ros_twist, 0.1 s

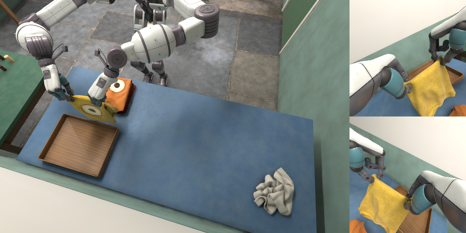R 872 -95 292, 14 24 -96, 95 23 20, 0, tips 22 47 152, 25 70 155, 9 55 79. L 870 60 291, 15 -24 -96, -95 22 -20, 0, tips 21 -46 152, 24 -70 154, 9 -55 79. Base. Camera 1200 510 1053, -39 -9 -92, -19 98 -2

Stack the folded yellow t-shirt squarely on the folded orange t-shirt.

right_twist: {linear: {x: -0.076, y: 0.004, z: -0.032}, angular: {x: -0.02, y: -0.15, z: 0.00}}
right_gripper: {position: 0.000}
right_thumb: {thumb_x: 0.000, thumb_y: 0.000, thumb_z: 0.000}
right_index: {index_x: 0.000, index_y: 0.000, index_z: 0.000}
right_middle: {middle_x: 0.000, middle_y: 0.000, middle_z: 0.000}
left_twist: {linear: {x: -0.082, y: 0.008, z: -0.030}, angular: {x: -0.04, y: -0.17, z: 0.00}}
left_gripper: {position: 0.000}
left_thumb: {thumb_x: 0.000, thumb_y: 0.000, thumb_z: 0.000}
left_index: {index_x: 0.000, index_y: 0.000, index_z: 0.000}
left_middle: {middle_x: 0.000, middle_y: 0.000, middle_z: 0.000}
cmd_vel: {linear: {x: 0.000, y: 0.000}, angular: {z: 0.00}}
